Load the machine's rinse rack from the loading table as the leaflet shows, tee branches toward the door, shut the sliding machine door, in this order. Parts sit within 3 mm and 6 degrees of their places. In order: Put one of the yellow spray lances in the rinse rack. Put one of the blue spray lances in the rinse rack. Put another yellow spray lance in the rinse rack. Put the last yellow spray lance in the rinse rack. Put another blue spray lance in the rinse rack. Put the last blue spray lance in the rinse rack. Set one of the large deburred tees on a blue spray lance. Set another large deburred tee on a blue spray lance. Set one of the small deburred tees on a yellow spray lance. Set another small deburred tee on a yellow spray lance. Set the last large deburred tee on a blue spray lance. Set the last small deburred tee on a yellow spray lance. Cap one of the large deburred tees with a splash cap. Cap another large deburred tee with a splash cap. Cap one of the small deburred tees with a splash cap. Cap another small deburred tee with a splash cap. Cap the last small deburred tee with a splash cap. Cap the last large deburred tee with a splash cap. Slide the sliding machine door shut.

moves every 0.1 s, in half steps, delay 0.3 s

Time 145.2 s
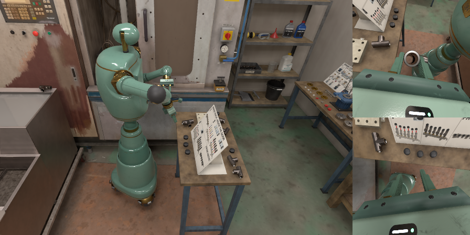C537 R502724540532594512536500407046e477634473 L485730631503565424400506501037e417722682

hold
hold
R497506501
R493510508503500503500
R482516521509500510500
R470520536517502519500
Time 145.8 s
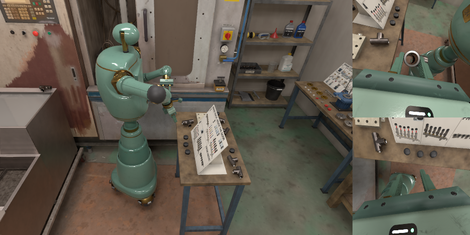C537 R502724540532594512536500407046e477634473 L484730631503565424400500496037e417722682

R458524553523504525500e514520509
R448524568529506532500
R438522584536510541500e519536513
R431512598545514546500e520542516 Le499496502
R430498613551520552500
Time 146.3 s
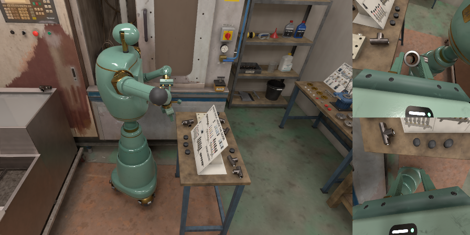C537 R494727550518595524533517407046e479638474 L484730631503565424400500496037e417722682

R435480623556526558500e517560517
R444466627561532562500e516568521
R464448630564542565500e510572519
R492436624562550569500e505580521
R520430611562558571500e499584521
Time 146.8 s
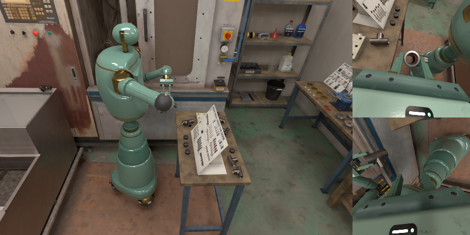C537 R477726578485576563497563422046e485650479 L484730631503565424400500496037e417721682

R550436592559566572500e493592521
R577450570554570575500
R601476545546576574500
R610502518540578572500
R610534495532580571500
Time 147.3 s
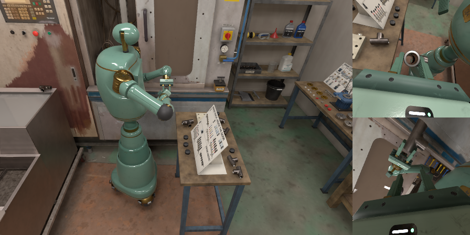C537 R481709608495522597426565482046e487670486 L484730631503565424400500496037e417721682

R601562474523578568500
R585584458515574565500
R563600448508570560500e460562522
R541608445501562556500
R520606445497554550500
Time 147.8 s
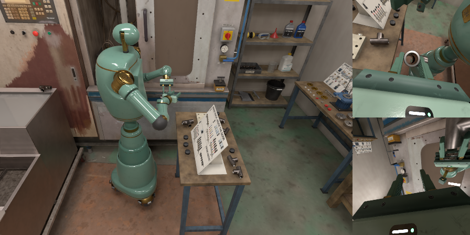C537 R508714609553511584415504553046e479693492 L484730631503565424400500496037e417722682

R504596448495546543500
R495584456495536537500
R489568464494528528500
R490548475495520520500
R492530487496512511500
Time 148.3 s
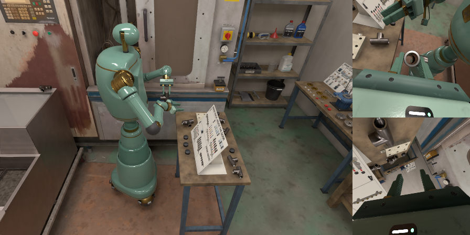C537 R515739596576541551457473586046e469707496 L484730631503565424400500496037e417722682

hold
hold
hold
R500512500
R500522500
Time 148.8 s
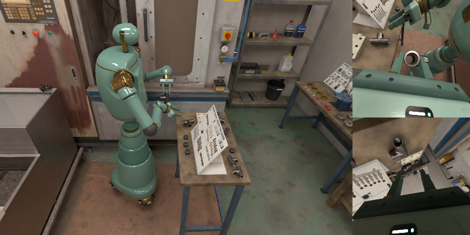C537 R513747592575552540471472592046e464711498 L484730631503565424400500496037e417722682

R502538501
R506552502e503502510
R507564505502498501500
R505568504
R503566503
R502558501
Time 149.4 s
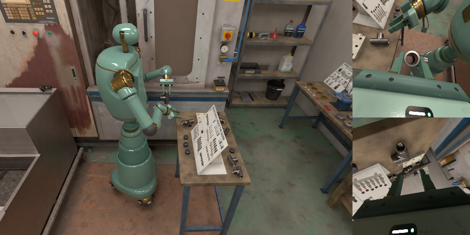C537 R514754592576552540471472592046e464712499 L484730631503565424400500496037e417722682

R502542501
R502528501
hold
hold
hold
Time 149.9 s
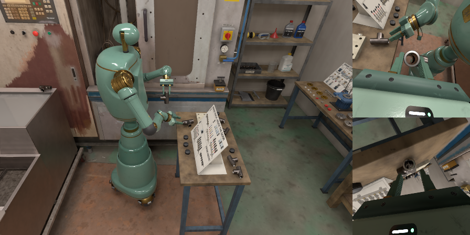C537 R516768593575552541471471591046e463715504 L484730631503565424400500496037e417722682

hold
R502506501
R504508501
R505510504
R505510504
R507510505
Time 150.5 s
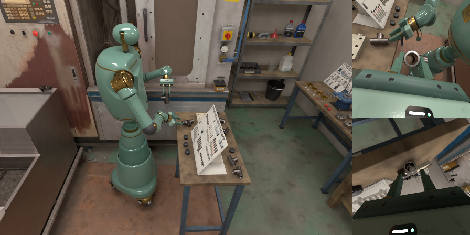C537 R516769593575552541471471591046e463715504 L484730631503565424400500496037e417722682

R508512503
R507512505499500502500
R507512505
R507512505
R505512504
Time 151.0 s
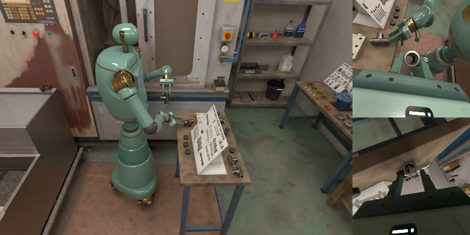C537 R518771594575552541471471591046e463715506 L484730631503565424400500496037e417722682

R506510502498500499500
R508510503
R507512505
R507512505
R509510505
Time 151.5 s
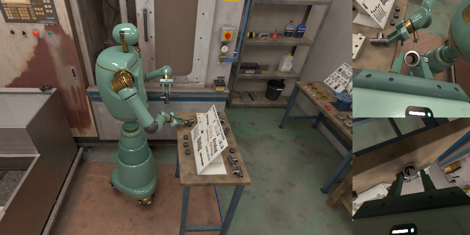C537 R520773595575553540471471591046e464715508 L484730631503565424400500496037e417722682

R509510503
R508510503
R507510505
R507510505
R505510504
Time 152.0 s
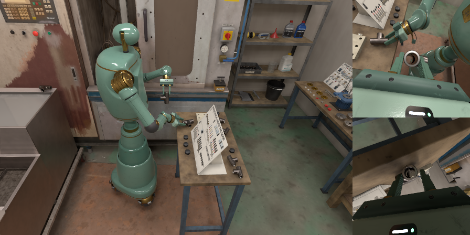C537 R522774596575553540471472591046e465715511 L484730631503565424400500496037e417722682

R502510501
R501508498
hold
hold
R500504500500500500460
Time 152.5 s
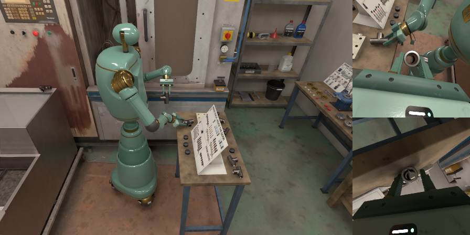C537 R524776598575553540471472591046e466715513 L484730631503565424400500496037e417722682

R500504500500500500460
R500506500500500500462
hold
hold
hold
R500502500
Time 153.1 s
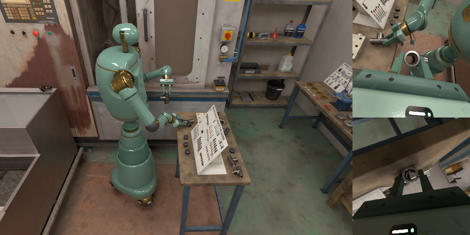C537 R524776597575553540471472591038e466715513 L484730631503565424400500496037e417722682

R498498499
R498492499
R500486500
R500482500
R498480499
R498480499
R498482499
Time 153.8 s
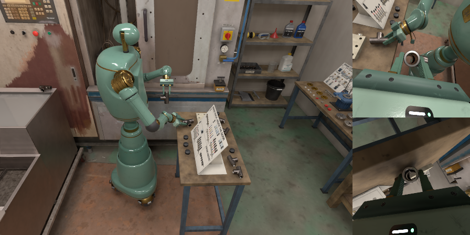C537 R524774597574554540471472592038e466715512 L484730631503565424400500496037e417722682

R500488500
R500494500
hold
hold
R498502499501500496500
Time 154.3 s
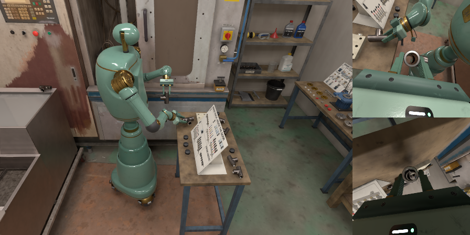C537 R524769597574554540471472591038e467713510 L484730631503565424400500496037e417722682

hold
hold
R498496499502502501500
R496488499505504504500
R494474500508508507500
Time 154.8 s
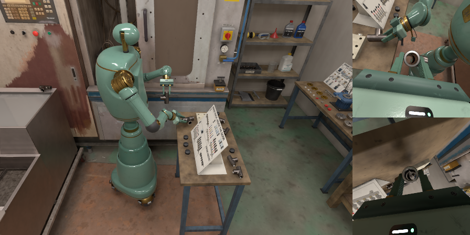C537 R524768597575553540471472591038e467714509 L484730631503565424400500496037e417722682

R492460499510514512500
R488452498514518515500
R487452495515520518500e498498493
R484460492515520518500
R483470488515520518500
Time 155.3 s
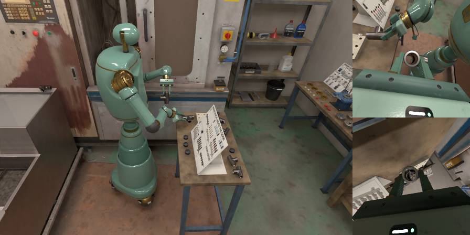C537 R523762597573556538479465591038e467713508 L484730631503565424400500496037e417722682

R479482482517520519500
R478488479517520519500
R478492477514522520500
R478494477514522520500
R478494477517520519500
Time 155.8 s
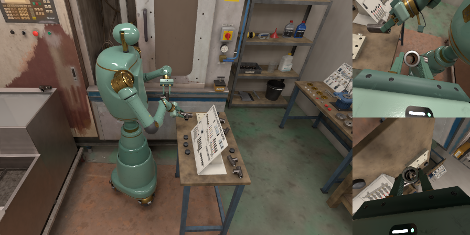C537 R519752594568565533504451587038e464714505 L484730631503565424400500496037e417722682

R477494475517520519500
R475492474514522520500
R476492477514522520500
R476492479515520518500
R476492479515520518500
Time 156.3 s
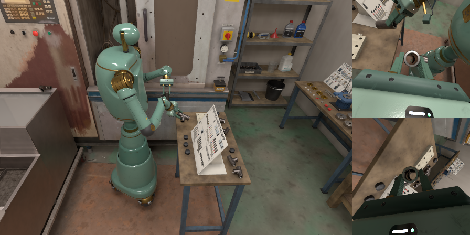C537 R513749588561574530531443576038e459716502 L484730631503565424400500496037e417722682

R476492479514520520500
R476492479516520521500
R478492479516522521500
R478492479514522520500
R478490479514520520500
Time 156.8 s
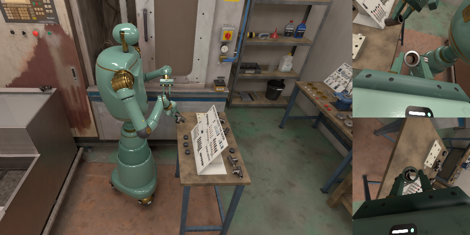C537 R507746582551581530555443560038e453718500 L484730631503565424400500496037e417722682

R478492479516520521500
R478492479516522521500
R478492479514522520500
R477492481514520520500
R477490481514520520500
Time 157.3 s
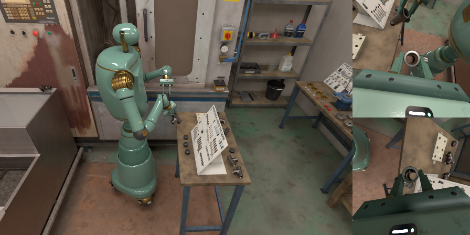C537 R501743576540585533576449540038e448718496 L484730631503565424400500496037e417722682

R476490479514520520500
R476490479516522521500
R478492479516522521500
R478492479514520520500
R477492481514520520500
